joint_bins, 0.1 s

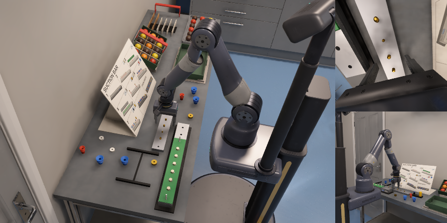R joints 7 41 109 0 31 -99, 413 -46 25, -2 0 -100, 100 3 -2, 76. Torso joints 554. Base. Camera 204 1053 1213, 13 -70 -71, -97 -22 5

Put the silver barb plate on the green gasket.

128 130 128 128 126 128 177 128 128 128 128
